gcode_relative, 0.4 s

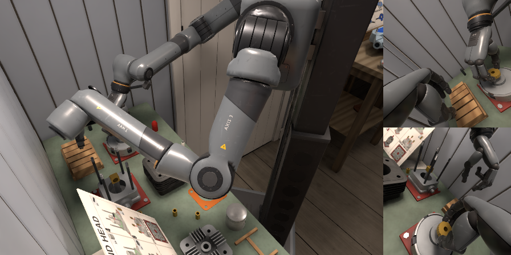R 507 141 90, -5 1 -100, 37 93 -1, 29, tips 17 21 123, 25 67 125, 6 66 124, -14 43 56. L 566 279 159, 13 -11 -99, -75 65 -17, 30, tips 17 -24 123, 26 -70 125, 6 -70 124, -13 -40 67. Base. Camera 69 783 743, 20 -72 -66, -97 -25 -2

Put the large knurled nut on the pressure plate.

T1 G91 G1 X-0.1 Y0.0 Z-2.9 A0.0 B0.0 C0.0 S13.7
T2 G91 G1 X0.0 Y0.0 Z0.0 A0.0 B0.0 C0.0 S29.9
